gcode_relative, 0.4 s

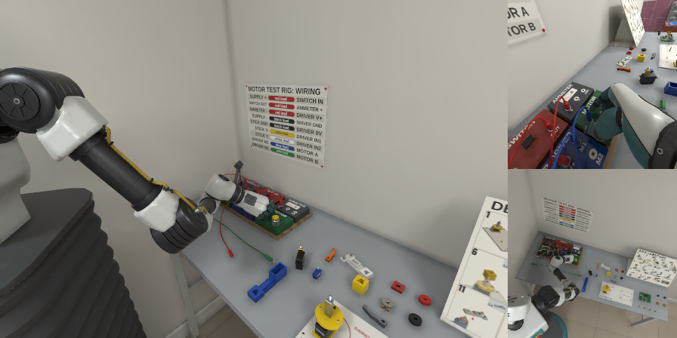R 322 -618 58, 48 -46 -75, -69 -72 0, 14, tips 16 27 124, 15 67 125, 7 43 72, -10 40 63, -21 38 57. Base. Camera -463 -476 580, 91 -11 -41, -15 -99 -7

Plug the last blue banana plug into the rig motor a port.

G91 G1 X0.0 Y0.0 Z0.0 A0.2 B0.2 C0.3 S6.7
M100 (thumb) -0.9 4.9 0.0
M100 (index) -0.2 -4.5 -0.4
M100 (middle) 0.3 -0.3 1.4
M100 (ring) 0.1 0.7 1.5
M100 (little) -0.7 0.3 1.3
